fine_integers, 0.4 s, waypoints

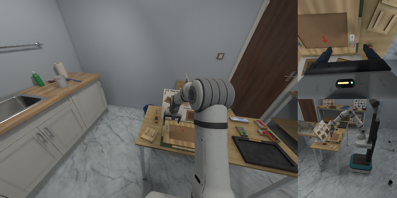R 612 87 932, 13 1 -99, -2 100 1, 102. Base. Camera 11 166 1531, 82 15 -55, 18 -98 0
61207,8750,93228,-346,30122,145,10151,0,0,0

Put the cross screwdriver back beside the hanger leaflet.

58597,3940,94461,267,31022,-10,10651,-51,0,1
